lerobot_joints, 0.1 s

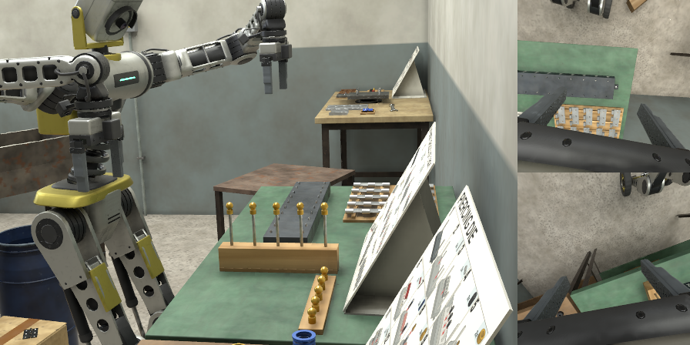R joints 38 103 -34 114 101 -91 16, 312 -454 216, 0 0 -100, 0 100 0, 110. L joints 101 51 -75 100 -78 112 -128, 427 245 311, 0 0 -100, 0 100 0, 110. Torso joints 430. Base. Camera 1083 -1593 511, -36 91 -22, 93 35 -5
{"right_j1.pos": 38.3, "right_j2.pos": 102.6, "right_j3.pos": -33.6, "right_j4.pos": 113.5, "right_j5.pos": 101.1, "right_j6.pos": -90.9, "right_j7.pos": 16.2, "right_grip.pos": 100, "left_j1.pos": 101.2, "left_j2.pos": 51.1, "left_j3.pos": -75.0, "left_j4.pos": 99.7, "left_j5.pos": -78.3, "left_j6.pos": 111.9, "left_j7.pos": -128.1, "left_grip.pos": 100, "t1.pos": 430.0, "forward.pos": 0.0, "left.pos": 0.0, "turn_left.pos": 0.0}

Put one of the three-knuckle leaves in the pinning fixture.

{"right_j1.pos": 38.1, "right_j2.pos": 102.1, "right_j3.pos": -33.3, "right_j4.pos": 113.3, "right_j5.pos": 100.9, "right_j6.pos": -91.3, "right_j7.pos": 16.3, "right_grip.pos": 100, "left_j1.pos": 101.2, "left_j2.pos": 51.0, "left_j3.pos": -75.1, "left_j4.pos": 99.4, "left_j5.pos": -78.4, "left_j6.pos": 111.9, "left_j7.pos": -128.3, "left_grip.pos": 100, "t1.pos": 430.0, "forward.pos": 2.2, "left.pos": 0.0, "turn_left.pos": 0.0}
